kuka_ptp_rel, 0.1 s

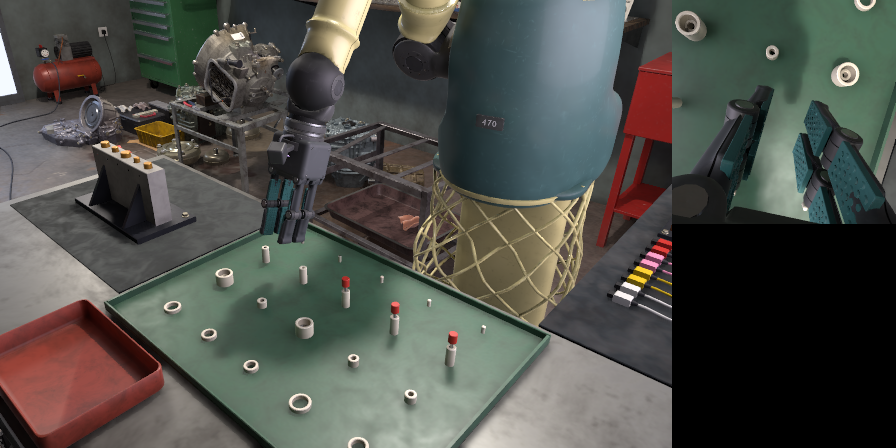R joints 150 -11 3 116 8 -16 12, 728 -145 102, 31 -6 -95, -17 -99 1, 30. Torso joints 582. Camera 1323 344 522, -74 -48 -48, -55 84 0

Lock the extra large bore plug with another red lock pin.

PTP_REL {A1 -1.09, A2 -0.95, A3 0.96, A4 -2.87, A5 0.59, A6 -4.77, A7 1.04}
